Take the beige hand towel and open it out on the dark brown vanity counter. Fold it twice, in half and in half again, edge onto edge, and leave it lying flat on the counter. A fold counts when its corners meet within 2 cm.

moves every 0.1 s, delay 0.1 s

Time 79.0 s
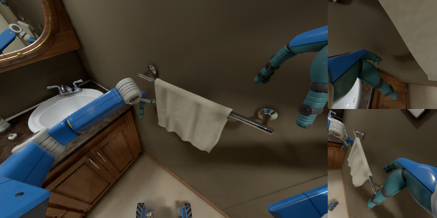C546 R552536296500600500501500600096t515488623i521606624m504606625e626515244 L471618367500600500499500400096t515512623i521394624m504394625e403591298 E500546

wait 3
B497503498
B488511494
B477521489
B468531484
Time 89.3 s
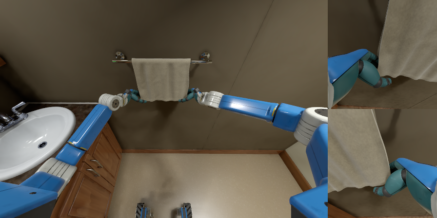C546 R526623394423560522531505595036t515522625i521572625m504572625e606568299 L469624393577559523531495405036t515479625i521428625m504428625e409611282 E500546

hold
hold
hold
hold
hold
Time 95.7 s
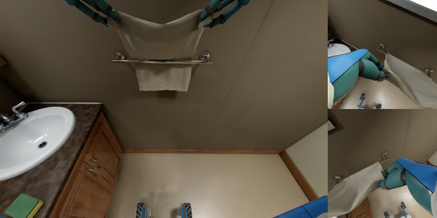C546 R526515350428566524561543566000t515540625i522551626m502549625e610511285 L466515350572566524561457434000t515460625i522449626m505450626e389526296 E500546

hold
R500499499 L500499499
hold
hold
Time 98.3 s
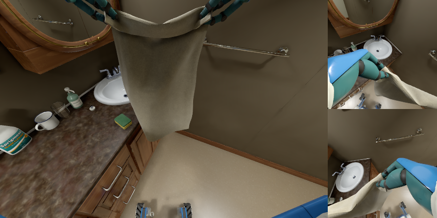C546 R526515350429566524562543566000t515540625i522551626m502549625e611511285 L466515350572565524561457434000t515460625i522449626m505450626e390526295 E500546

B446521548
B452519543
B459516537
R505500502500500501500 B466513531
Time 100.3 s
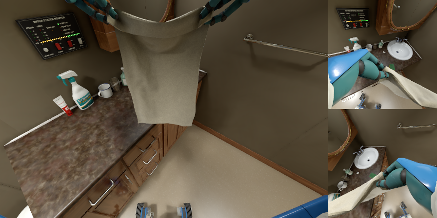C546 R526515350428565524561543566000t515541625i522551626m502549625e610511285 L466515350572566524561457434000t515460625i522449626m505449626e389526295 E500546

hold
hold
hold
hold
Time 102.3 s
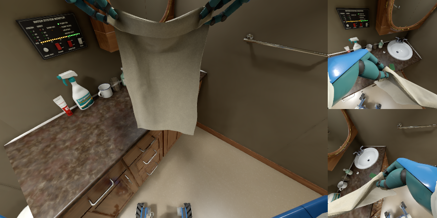C546 R526515350428565524561543566000t515541625i522551626m502549625e610511285 L466515350572566524561457434000t515460625i522449626m505449626e389526295 E500546

hold
hold
hold
hold
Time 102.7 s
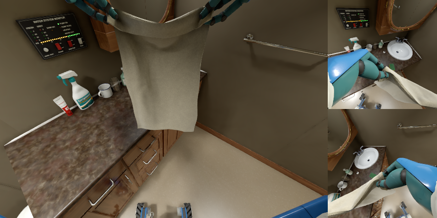C546 R526515350428565524561543566000t515541625i522551626m502549625e610511285 L466515350572566524561457434000t515460625i522449626m505449626e389526295 E500546

hold
hold
hold
hold
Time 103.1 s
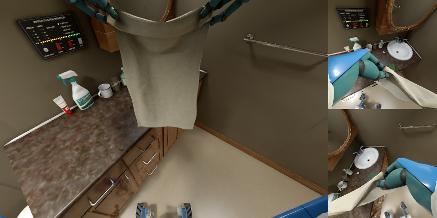C546 R526515350428565524561543566000t515541625i522551626m502549625e610511285 L466515350572566524561457434000t515460625i522449626m505449626e389526295 E500546

hold
hold
hold
hold
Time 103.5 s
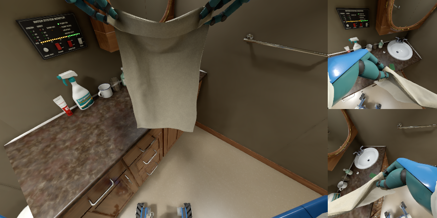C546 R526515350428565524561543566000t515541625i522551626m502549625e610511285 L466515350572566524561457434000t515460625i522449626m505449626e389526295 E500546

hold
hold
hold
hold
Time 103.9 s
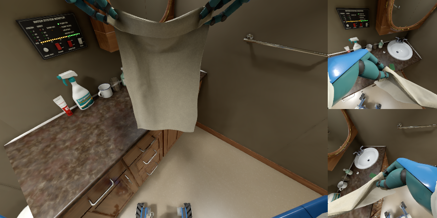C546 R526515350428565524561543566000t515541625i522551626m502549625e610511285 L466515350572566524561457434000t515460625i522449626m505449626e389526295 E500546

hold
hold
hold
hold
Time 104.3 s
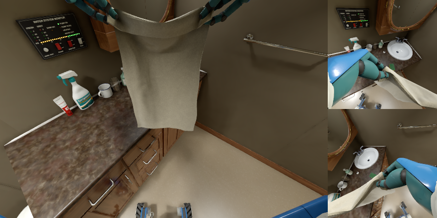C546 R526515350428565524561543566000t515541625i522551626m502549625e610511285 L466515350572566524561457434000t515460625i522449626m505449626e389526295 E500546

hold
hold
hold
hold
hold
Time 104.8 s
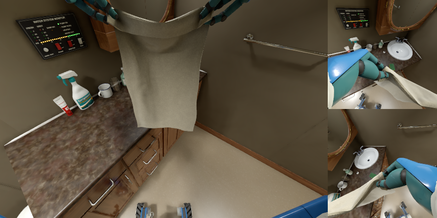C546 R526515350428565524561543566000t515541625i522551626m502549625e610511285 L466515350572566524561457434000t515460625i522449626m505449626e389526295 E500546

hold
hold
hold
R496498503500501500500 L497498506502501502500
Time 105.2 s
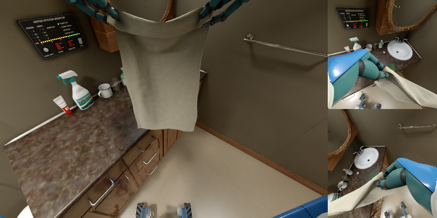C546 R526515350428565524561543566000t515541625i522551626m502549625e610511285 L466515350572566524561457434000t515460625i522449626m505449626e389526295 E500546

R491499508501502501500 L494498515504501505500
R484499516502504502500 L489498529506503509500
R479499523502505503500 L486498540508504512500
R474499528502507503500 L483498548510505515500
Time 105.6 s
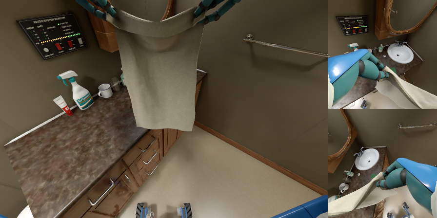C546 R522515355428564527563543565000t515541625i522551626m502549625e607510288 L463515358567570525562466430000t515459625i522449626m505450626e390526297 E500546

R472499530502507503500 L482498551512504516500
R472499529503507503500 L481497551513504516500
R473499528503507504500 L481497550512505516500
R473499528503507504500 L481497551512505516500
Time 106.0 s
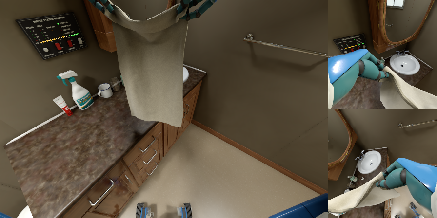C546 R510515368428560536567545559000t515541625i522551626m502549625e594509298 L454515381551579533562493422000t515459625i522449626m505449626e395526301 E500546

R473499529503507503500 L482498551512505516500e512500509
R473499529503507503500 L482498551513505516500e512500509
R472499529502508504500 L482497551513505516500e514500510
R473498529502508504500 L482497551513505516500
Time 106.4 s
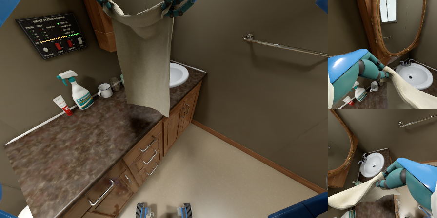C546 R501515379430556544570546555000t515541625i522551626m502549625e584508304 L447515399538583541556515418000t515459625i522449626m505450626e399525303 E500546

R473498529503507503500 L483497551513505516500
R473499529503507503500 L483498550513505516500
R473500528503507504500 L483499550513505516500
R473500526503507504500 L482500547512505516500
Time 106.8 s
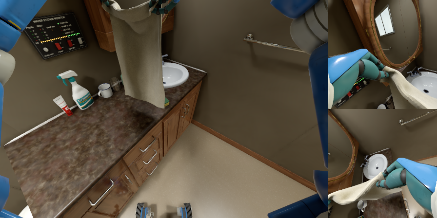C546 R488515394432551553573548548000t515541625i522551626m502549625e565508310 L439515423522582553542541419000t515459625i522449626m505450626e408526310 E500546

R473501521503506503500 L481502541511504515500
R473508507502504503500 L479507523508504511500
R473515492501502503500 L477513503505503507500
R474523477500499503500 L474521482502502503500e462518486
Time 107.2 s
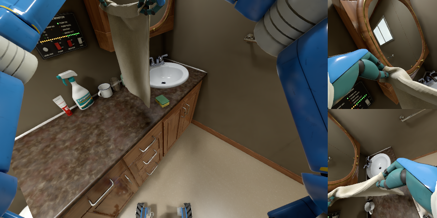C546 R479517399434547558574550545000t515541625i522551626m502549625e554509311 L431518434513579560531554422000t515459625i522449626m505450626e414527312 E500546

R473529467500497502500 L474528469499501501500e452518477
R475535464499497502500 L474534464496500499500
R476539464498496502500 L476538464494499499500
R478540467497496502500 L477540467494499499500
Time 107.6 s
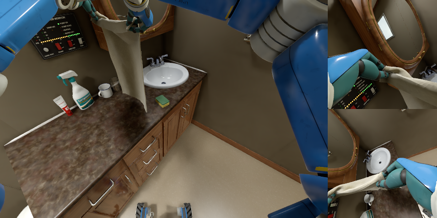C546 R467532386430546555571552547000t515541625i522551626m502549625e556514314 L419532423512581557530552420000t515459625i522449626m505450626e393536302 E500546

R479541468496496501500 L478541468493499499500
R480543470496497501500 L480542470492499498500
R482545472496497501500 L481544472491499497500
R484548475496498501500 L483547476490499497500
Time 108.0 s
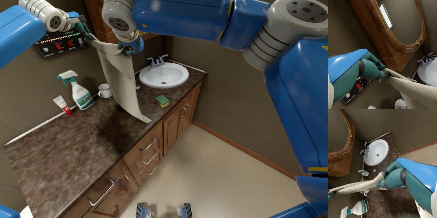C546 R459547376427547550568555548000t515541625i522551626m502549625e555518315 L411547412512585551531545417000t515459625i522449626m505450626e384541293 E500546

R486550479496498500500 L486549480488499497500e489507486
R488552482495499500500 L488551483487499496500
R489552483494499500500 L488552484487499496500
R489552483495499500500 L488552484488499496500
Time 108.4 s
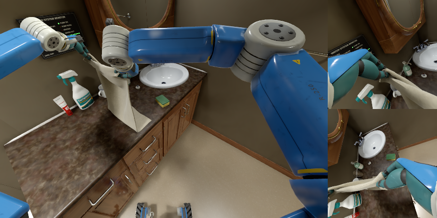C546 R452570367426550545567559545000t515541625i522551626m502549625e551529319 L405570403517592535535528411000t515459625i522449626m505450626e378545286 E500546

R489553482495499500500 L488553483488498496500
R489553482495500500500e485525503 L488552484487498496500
R489553483495500500500 L488553485487499496500
R491553486495500500500 L490553487488499496500
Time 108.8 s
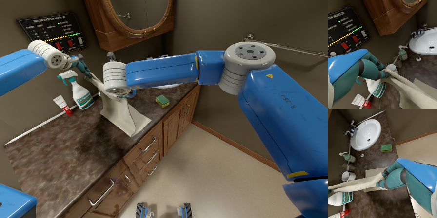C546 R448590361426553542567561542000t515541625i522551626m502549625e547537320 L400589398521595521538513408000t515459625i522449626m505450626e376549284 E500546

R493554488495500500500 L492555489488499496500
R494555490495501501500 L493555491488499496500
R495556490495501501500 L494556492488499496500
R495556490495501501500 L494555492489499495500e511522513
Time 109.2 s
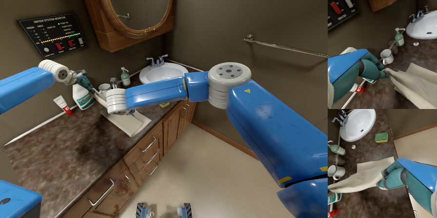C546 R444612357426555538567565537000t515541625i522551626m502549625e542549320 L397612393526596506539495408000t515459625i522449626m505450626e377557285 E500546

R495555490495501500500 L494555492489499495500e513522513
R495553491495501500500 L494553492490500496500
R496549491496501500500 L495550492490500496500
R497538493497501500500 L496538494492499497500
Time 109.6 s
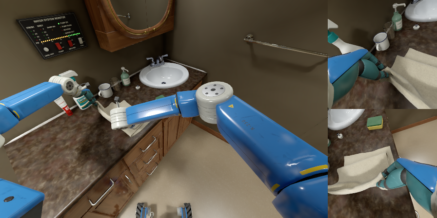C546 R442634354426557535567567532000t515541625i522551626m502549625e537562318 L394634390532594492539479410000t515459625i522449626m505450626e382565289 E500546

R498525495498500501500 L498525495494499498500
R500511497 L500511497
hold
hold
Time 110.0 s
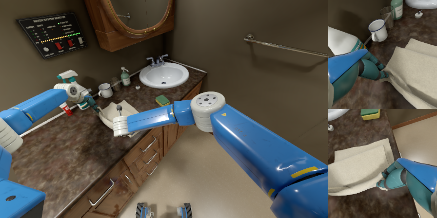C546 R441644352426558534567568530000t515541625i522551626m502549625e534569315 L393644389535593485539471412000t515459625i522449626m505450626e387571292 E500546

hold
hold
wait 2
R502498500 L502497499
hold
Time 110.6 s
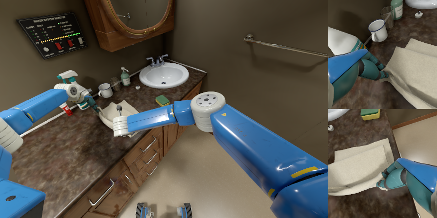C546 R441643352426558534567568530000t515541625i522551626m502549625e534569316 L393643389535593486539472412000t515459625i522449626m505450626e387571293 E500546

hold
hold
hold
B498502500
B492506500
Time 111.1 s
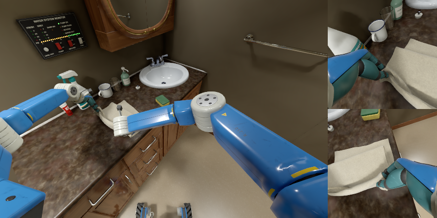C546 R441643352426558534567568530000t515541625i522551626m502549625e534569316 L394643389535593486539472412000t515459625i522449626m505450626e387571293 E500546

B484512499
B475519498
B467525498
B460530498
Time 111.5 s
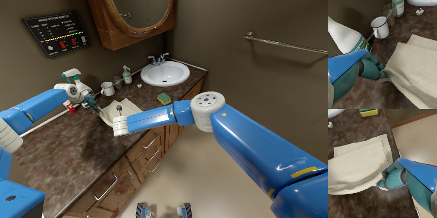C546 R440643352425557534566569530000t515541625i522551626m502549625e533569316 L392643388534593485539472412000t515459625i522449626m505450626e386571293 E500546

B455534497
B450538497
B447540497
R501499498500501500500 B445541497
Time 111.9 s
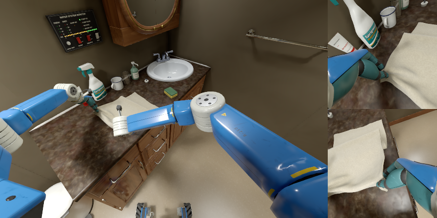C546 R441643352426558534567568530000t515541625i522551626m502549625e535569318 L393643389535593485539472412000t515459625i522449626m505450626e388571295 E500546

R501498498 B445541496
B446540497
B449538497
B453535497
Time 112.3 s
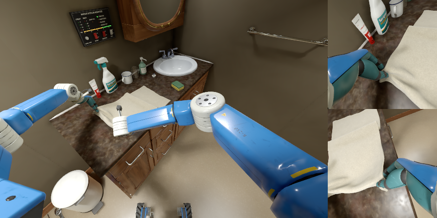C546 R441643352426558535567568529000t515541625i522551626m502549625e536569319 L393643389535593486539472412000t515459625i522449626m505450626e389571296 E500546

B459531498
B465526498
B473521498
B481515499
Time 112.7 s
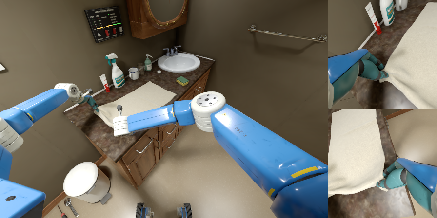C546 R442643353426558535567568529000t515541625i522551626m502549625e537569318 L394643389535593486539472412000t515459625i522449626m505450626e389571295 E500546

B490507500
hold
hold
hold
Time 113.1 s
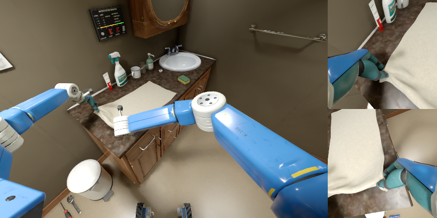C546 R442643352426558535567568529000t515541625i522551626m502549625e536569316 L394643389535593486539472412000t515459625i522449626m505450626e387571293 E500546

hold
hold
hold
hold
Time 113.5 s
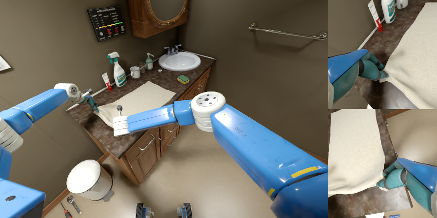C546 R441643352426558535567568529000t515541625i522551626m502549625e534569316 L394643389535593486539472412000t515459625i522449626m505450626e387571293 E500546

hold
hold
hold
hold
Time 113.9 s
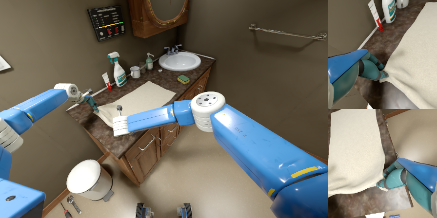C546 R441643352426558535567568529000t515541625i522551626m502549625e534569316 L394643389535593486539472412000t515459625i522449626m505450626e386571293 E500546

R500500498t504532485i496479490m503492496 L500500498t504469485i497520490m500508495
R500502497t502513494i498495497m502503499 L499502497t502488494i498505497m500497498
R499505496t501491499i499512500m501513500 L499505496t501510499i499487500m500488500
R498507495t500483499i499518499m500516500 L499505495t501518499i500483500m500484500
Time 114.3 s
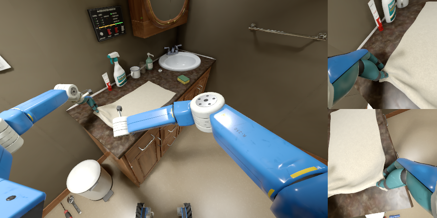C546 R441644352426558535567568529000t515541625i522553626m504552625e534570315 L393644389535593486539472412000t514459625i521447626m504447625e387572292 E500546

R498507495t501480499i499519499m501516500 L499505495t501521500i500481500m500484500
R500505497t500486500i499512499m501512500 L499503496t500514500i500488499m500489500
R501501498t500495500i500504500m500506500 L500501497t500505500i500496499m500495500
hold
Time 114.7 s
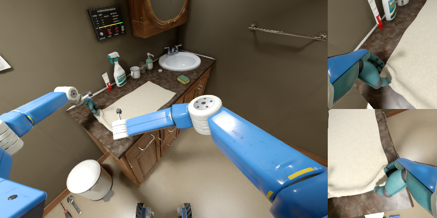C546 R440647351426558535567568529033t515523624i521571625m504569625e533572315 L392647387535593486539472412033t515478624i521429625m504430625e386573292 E500546

Lt500499500
Ri500499500 L500497499
R503497496 L497496500
R506495493 L494494501
R509489490500499498500 L490489503
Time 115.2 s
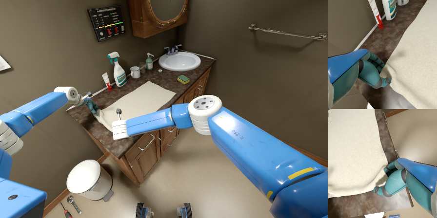C546 R440647350426558535567568529032t515523624i521571625m504570625e533572315 L392647387535593486539472412033t515477624i521429625m504430625e386573292 E500546

R510482489501497495500 L488482504
R508472491501495490500 L492473504
R508466496501493486500 L496466503
R512465501501491484500 L502465502501501501500
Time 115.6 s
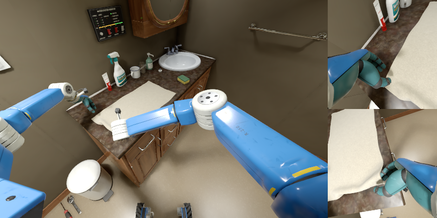C546 R443641347429562533570563532032t515523624i521570625m504570625e535566316 L387641389535593485539472412033t515477624i521429625m504430625e387571293 E500546

R520469505502489484500 L508469500501502502500
R534477509502487485500 L515478497502503503500
R546485512502486487500 L521486494502505503500
R555491513502484489500 L523492491502506504500
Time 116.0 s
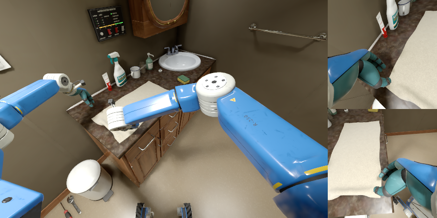C546 R451630348440576525577547544032t515523624i521570625m504570625e538554319 L390630390533594486537474411033t515477624i521429625m504430625e384565292 E500546

R558494513502484490500 L525493491503506504500e493493493
R560494513502483489500 L525494490503506504500
R559495513502484489500 L524495490503506504500
R558495513502484489500 L524495490503506504500
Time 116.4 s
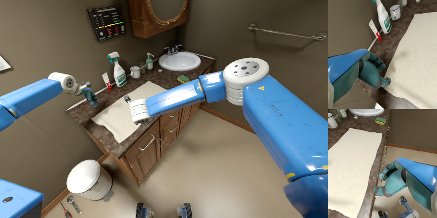C546 R476628354448585513570533564032t515523624i521570625m504570625e560544321 L399628386525596487530480407033t515477624i521429625m504430625e380562287 E500546

R558495513502484489500 L524495491504507504500
R558495513502483490500 L524495491503507504500
R559495513502483490500 L524495490503506504500
R559495513502484489500e536481486 L524495490503506504500
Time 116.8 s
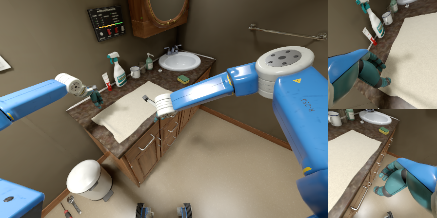C546 R496627358458590506560523577032t515523624i521570625m504570625e573538318 L407627384520598490524485404033t515477624i521429625m504430625e378561286 E500546

R558495512503484489500 L525495490503506504500
R557494512503484489500 L524495490503507504500
R558495512502484490500 L524495490503506505500
R558495513502483490500 L524496490503506505500
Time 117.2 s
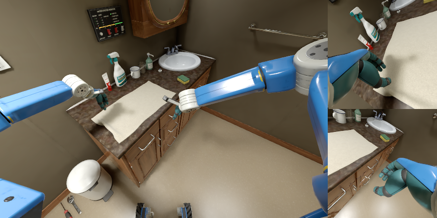C546 R519626363471596501543512589032t515523624i521570625m504570625e588531312 L416625380513599493516490402033t515477624i521429625m504430625e377561285 E500546

R559496513502483489500e527487480 L525496491503506504500
R559495512502484489500e522486481 L525495491503507504500
R557495512502484489500 L524495490503507504500
R556495511502484490500 L523495490503506504500
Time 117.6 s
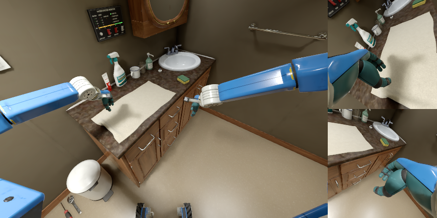C546 R542624368485599498523505597032t515523624i521570625m504570625e599526304 L424624377506600496508495400033t515477624i521429625m504430625e377561285 E500546

R551496510502485491500 L521496491503505504500
R541496508502489493500 L517496494502504503500e503498505
R528498505502492494500e511503491 L512497495501503502500
R514498502e508506495 L505497497501502501500
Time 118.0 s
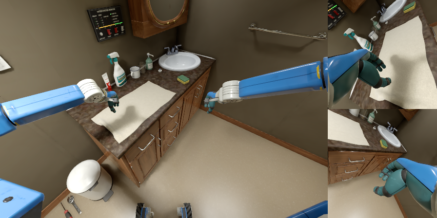C546 R562623373497600499504501600032t515523624i521570625m504570625e605524297 L432623374501600499501499400033t515477624i521429625m504430625e378561286 E500546

L501499498
hold
L500499499
hold
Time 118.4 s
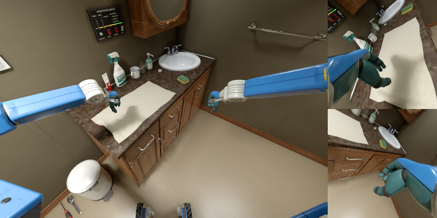C546 R566623373500600500500500600032t515523624i521570625m504570625e608525295 L433623374500600500499500400033t515477624i521429625m504430625e378560287 E500546

hold
hold
R499500498 L500499499
L499499499
hold
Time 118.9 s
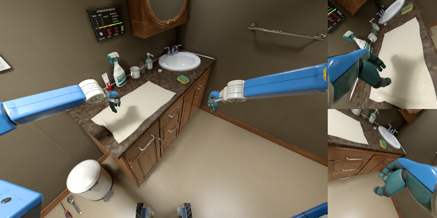C546 R566623373500600500501500600032t515523624i521570625m504570625e608525295 L434623374500600500500500400033t515477624i521429625m504430625e378560287 E500546

hold
hold
hold
B502497503
B505491509
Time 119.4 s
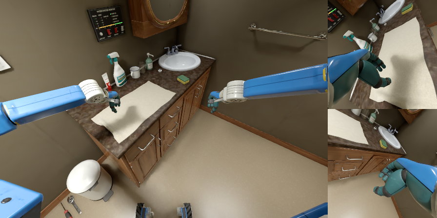C546 R566623373500600500501500600032t515523624i521570625m504570625e608525295 L433623374500600500500500400033t515477624i521429625m504430625e378560287 E500546

B510485517
B514479523
R504501501 B518473530
B521467536
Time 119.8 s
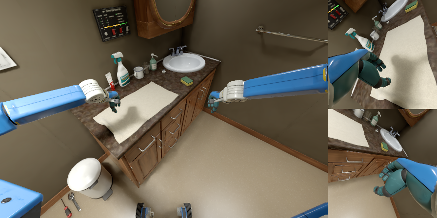C546 R567623373500600500501500600032t515523624i521570625m504570625e609525294 L434623374501600500499500400033t515477624i521429625m504430625e379560288 E500546

B525462541
B529457547
B532453552
B535450556
